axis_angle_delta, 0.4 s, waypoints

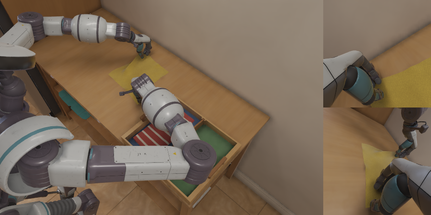R 624 17 21, 1 1 -100, 57 82 1, 30, tips 21 33 154, 29 83 154, 6 83 154. L 869 239 21, 2 -1 -100, -100 -4 -2, 14, tips 22 -39 154, 30 -74 154, 6 -74 155. Base. Camera 104 -692 1114, 41 42 -81, 71 -71 -1

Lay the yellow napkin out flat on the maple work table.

right position: 0.0 -0.1 0.0; rotation: 0.93 0.01 -0.36 0.2; gripper: 3.3; thumb: 0.0 -0.3 0.1; index: 0.0 0.0 0.0; middle: 0.0 0.0 0.0
left position: 0.1 0.3 -0.2; rotation: 0.88 0.09 0.46 0.5; gripper: 1.1; thumb: -0.5 -0.5 -0.2; index: 0.0 0.0 0.0; middle: 0.0 -0.1 0.1
base: 0.0 0.0 0.0
